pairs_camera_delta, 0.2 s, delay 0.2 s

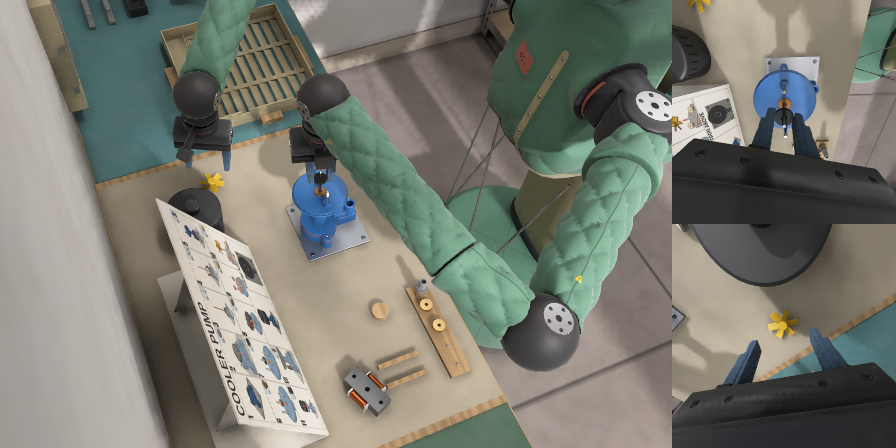R -268 -128 1521, -5 53 85, -100 -7 -2, 68. L -30 -92 1372, -4 53 85, 99 -9 11, 25. Base. Camera 1306, 5 -53 -85

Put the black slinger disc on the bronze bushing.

R: position x=+0 y=+0 z=+0 | L: position x=-2 y=+21 z=+34 rotation rx=+0.0 ry=-0.1 rz=+0.0 grip=-11 | base forward=+0 left=+0 turn_left=+0.0
